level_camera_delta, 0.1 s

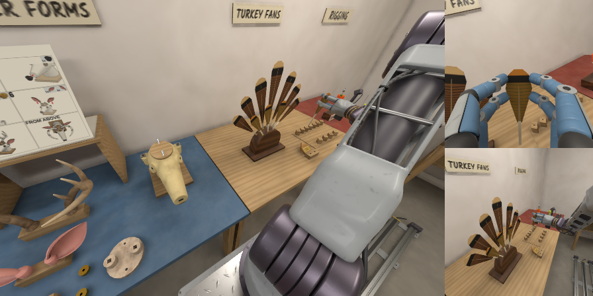R 533 310 742, -17 6 98, 95 28 15, 34, tips 19 -25 146, 18 25 146, -18 25 146, -18 -25 146. Base. Camera 590, 0 65 76, 100 0 0

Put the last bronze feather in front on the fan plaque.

R464493491499491507486t500506498i500492498m500491498r500509498 B500500500
